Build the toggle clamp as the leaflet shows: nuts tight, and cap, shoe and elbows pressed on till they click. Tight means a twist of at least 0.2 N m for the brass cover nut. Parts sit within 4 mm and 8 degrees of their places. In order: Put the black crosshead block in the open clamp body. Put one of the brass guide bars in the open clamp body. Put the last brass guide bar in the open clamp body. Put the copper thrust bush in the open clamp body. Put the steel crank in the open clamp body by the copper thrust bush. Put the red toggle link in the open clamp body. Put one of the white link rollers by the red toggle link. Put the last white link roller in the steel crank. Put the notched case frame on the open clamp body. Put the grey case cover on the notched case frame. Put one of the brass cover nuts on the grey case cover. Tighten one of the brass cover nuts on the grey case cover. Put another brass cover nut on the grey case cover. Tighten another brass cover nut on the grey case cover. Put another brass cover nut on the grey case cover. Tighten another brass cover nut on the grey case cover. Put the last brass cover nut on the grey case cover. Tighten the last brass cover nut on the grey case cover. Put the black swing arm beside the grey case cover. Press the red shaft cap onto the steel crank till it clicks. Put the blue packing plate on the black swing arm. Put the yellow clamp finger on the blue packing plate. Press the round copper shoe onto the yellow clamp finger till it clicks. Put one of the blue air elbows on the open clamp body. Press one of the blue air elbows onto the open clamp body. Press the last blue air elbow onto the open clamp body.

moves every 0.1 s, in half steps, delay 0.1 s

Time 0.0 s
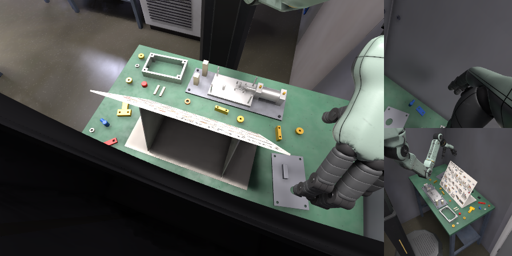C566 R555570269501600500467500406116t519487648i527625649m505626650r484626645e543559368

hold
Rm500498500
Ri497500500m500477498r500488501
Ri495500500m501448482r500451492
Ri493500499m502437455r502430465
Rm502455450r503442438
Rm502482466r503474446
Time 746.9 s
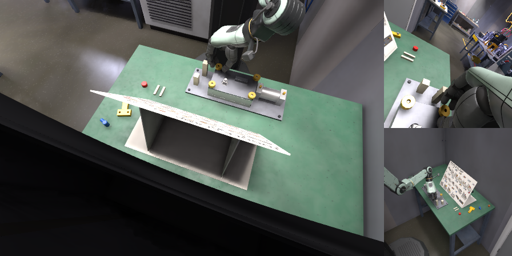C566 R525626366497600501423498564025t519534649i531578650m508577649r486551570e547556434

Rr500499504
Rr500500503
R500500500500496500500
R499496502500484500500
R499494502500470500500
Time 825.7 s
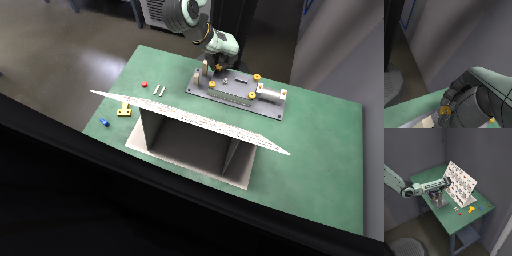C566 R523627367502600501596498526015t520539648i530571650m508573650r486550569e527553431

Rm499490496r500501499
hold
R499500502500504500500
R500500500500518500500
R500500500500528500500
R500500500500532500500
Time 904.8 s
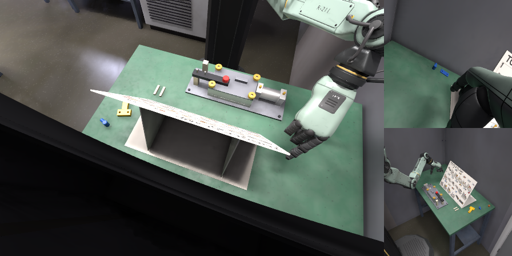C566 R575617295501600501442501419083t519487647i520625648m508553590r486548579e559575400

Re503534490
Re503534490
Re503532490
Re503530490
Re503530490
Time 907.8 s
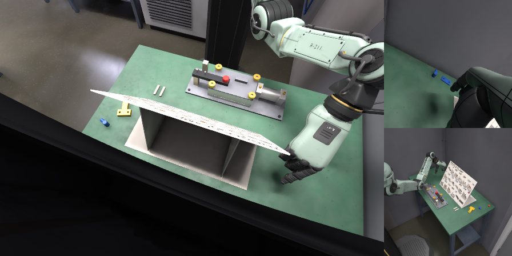C566 R570621278501600503442503418083t519487647i520625648m508553590r486548579e561595381

R477518438
R478518446498500499500
R479520457
R480520467
R478522476
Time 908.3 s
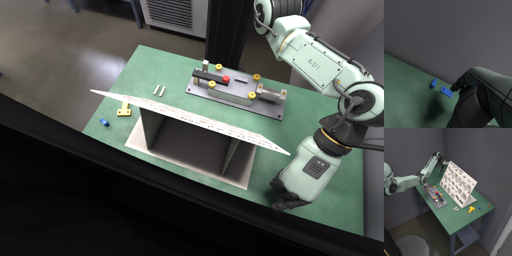C566 R564627263502600504442504418083t519487647i520625648m508553590r486548579e558583371

R476524479
R474526481
R477526480
R480524480
R482522484
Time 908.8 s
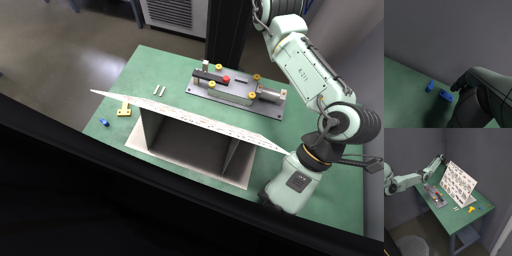C566 R558633258502600503442504418083t519487647i520625648m508553590r486548579e555577368

R486514489
R492510494498500499500
hold
hold
R500500500
hold
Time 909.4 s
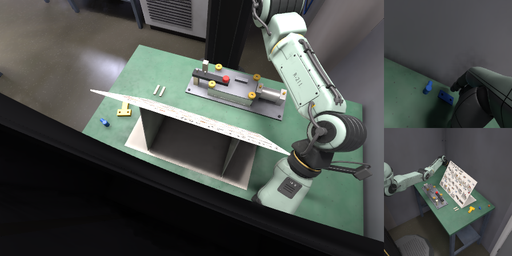C566 R555637255503600503442504418083t519487647i520625648m508553590r486548579e553573365

hold
R498500499
R498504496
R498506493
R498510493
R498510493
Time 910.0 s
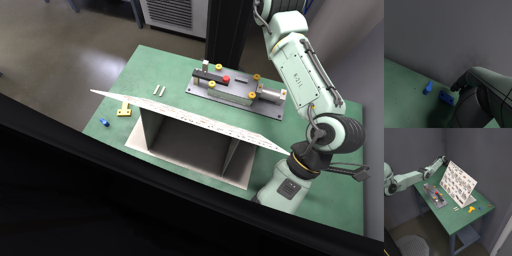C566 R555637254503600502442503418083t519487647i520625648m508553590r486548579e553570364

R498510496
R498510499
R498512499
R498510499
R500504500
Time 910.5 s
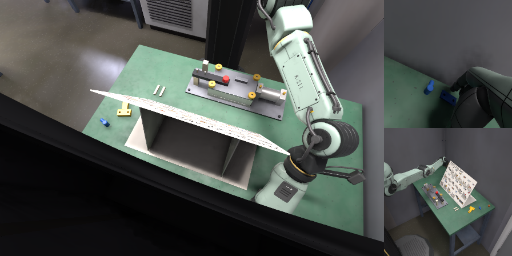C566 R554641253503600503442504418083t519487647i520625648m508553590r486548579e553564362

hold
hold
R504502505
R507502510
R510502513
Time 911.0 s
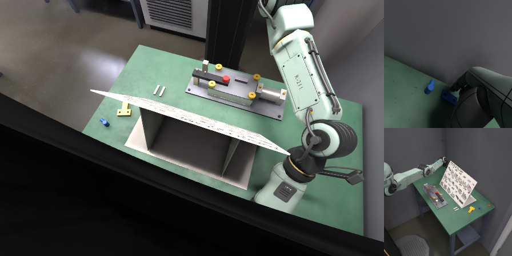C566 R554641254503600502442503418083t519487647i520625648m508553590r486548579e553565362

R510500513
R510500513
R510500513
R510500513
R509502512
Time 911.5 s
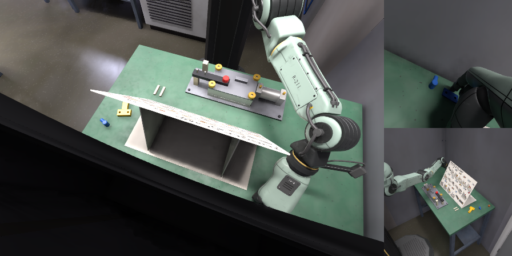C566 R557642257503600502442503418083t519487647i520625648m508553590r486548579e554576367

R504500508
hold
hold
R500500500
hold
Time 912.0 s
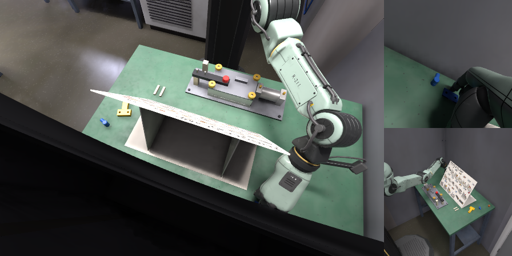C566 R558642259503600502442503418083t519487647i520625648m508553590r486548579e555579369

R502500507
R506498512
R508500513
R506500512
R506500512
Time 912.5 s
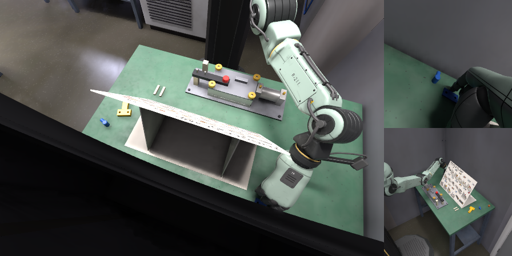C566 R560642261503600502442503418083t519487647i520625648m508553590r486548579e555583371

R508500513
R508500513
R506500512
R504500508
hold
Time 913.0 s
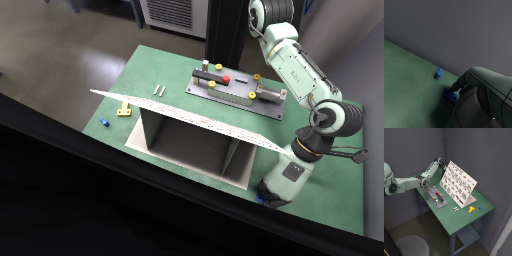C566 R561642264503600502442503418083t519487647i520625648m508553590r486548579e556587374

hold
R498498499
R498496499
R497492498
R496490495t500502501i500498501
R495492494499498502500t500505501i500495501
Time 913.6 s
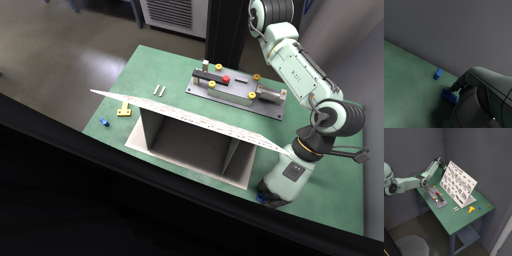C566 R561640264503600502442503418083t519487647i520625648m508553590r486548579e556587374

R493496492t500508501i500492501
R493498492499498502500t500510501i500491501
R493500492t500510500i500491500
R493502492499498502500t500506500i500490500
R492500491t500504498i500490500
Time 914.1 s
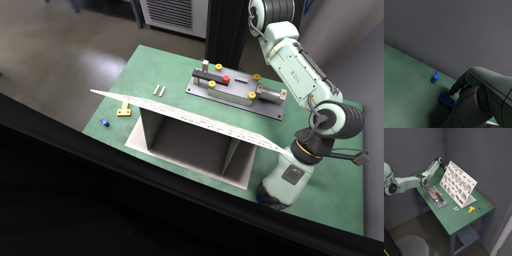C566 R559640262501600502444502417062t520501651i520611650m508553590r486548579e555585373

R492500491499498502500t500503499i500490496
R493498492499496502500t500507500i500490490
R493498492497496500500t500508499i501490485
R492500491497498500500t500509494i502491485
R492500491499498502500t501510487i502491491
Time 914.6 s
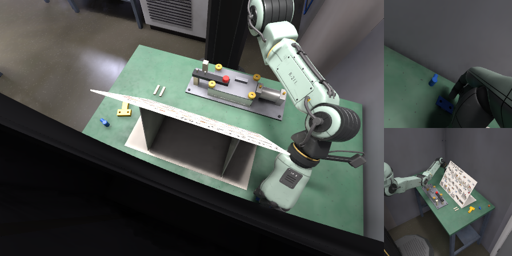C566 R557640260500600500446500416047t520508649i520594640m508553590r486548579e554584372

R493500492499498502500t501511482i501495496
R493500492499498502500t501510486
R493500492499498502500t501509493i500496500
R493500492498498503500t500501501i500499500
R493500492t500502501i501494498m500500497r500500498
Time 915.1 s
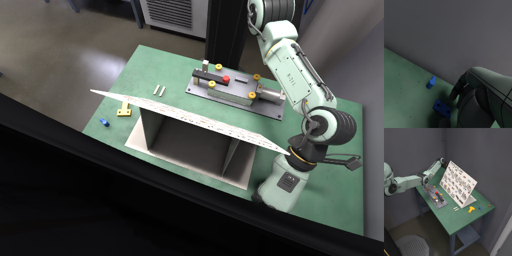C566 R555640257498600499448499415024t522526629i522584630m508553590r486548579e553582370

R493502492497498500500t500498499i500499500m500500499r500500501
R495504494t501501498r500500501
R496508495500498500500t501504498
R498508496i501497499r500500499
R498508499t501508498i502491497m500500497r500500497
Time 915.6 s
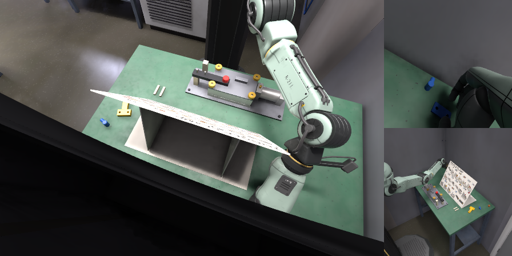C566 R554641255498600498449497414021t522528629i523583630m508553589r486548580e552581369

R498508499t500501500i500501500m500500501r501500500
R498506499i499504501r500500501
R498504499
hold
hold
